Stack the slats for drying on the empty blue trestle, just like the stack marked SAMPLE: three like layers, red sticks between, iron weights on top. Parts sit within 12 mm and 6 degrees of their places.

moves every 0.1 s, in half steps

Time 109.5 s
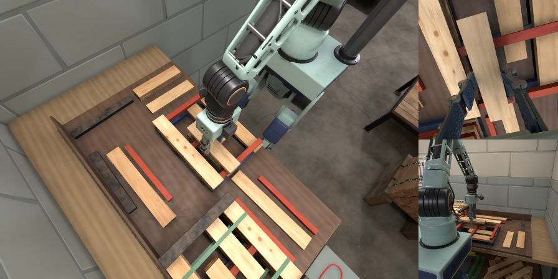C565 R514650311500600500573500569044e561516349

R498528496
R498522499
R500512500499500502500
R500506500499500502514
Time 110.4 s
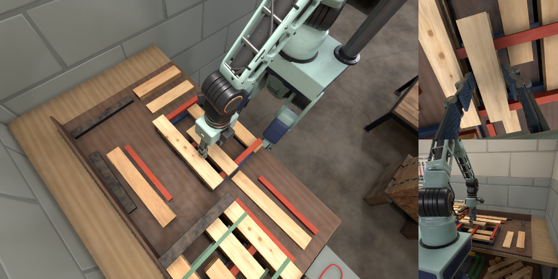C565 R514655311500600500573500569053e559518346

R500484500
R498468503500496500500
R489468517500486500500
R477478533500474500506
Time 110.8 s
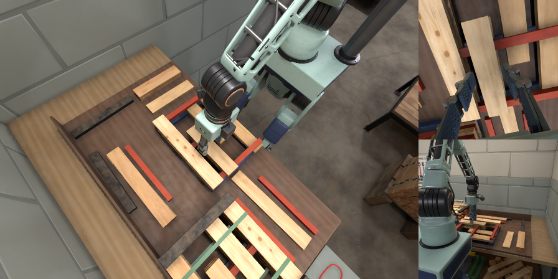C565 R513650312500600500569500572053e560515349

R471486544500466500500
R468490551500464500500
R466492550500464500500
R466494550501462498500
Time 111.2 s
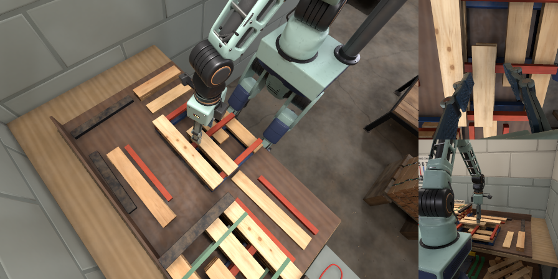C565 R506647323500600500548501588059e556513357

R465496551501462498500
R465498551500462500500
R466500550500464500500
R466502550500464500500e473498532
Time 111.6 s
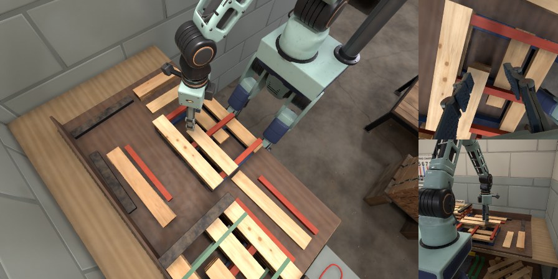C565 R498647334500600500521500598059e551512363

R465502551500462500500
R465502551500462500500
R466506550500464500500
R466508550500464500500
